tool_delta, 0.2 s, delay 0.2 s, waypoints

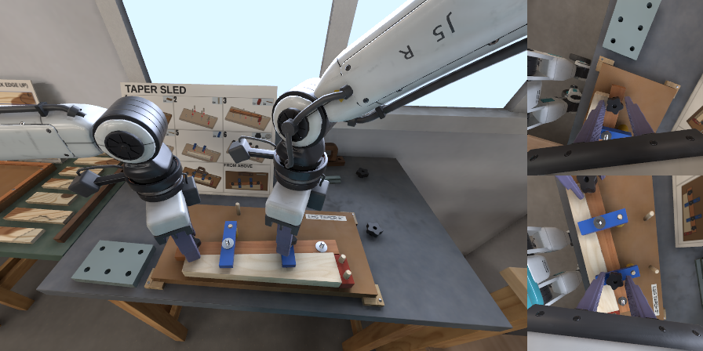R 47 356 209, 0 100 0, 38 0 92, 43. L -148 375 206, 0 100 0, -41 0 91, 43. Base. Camera 440, 0 67 74, 100 0 0

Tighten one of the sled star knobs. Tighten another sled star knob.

R500500500500500417500 L500500500500500417500 B500500500
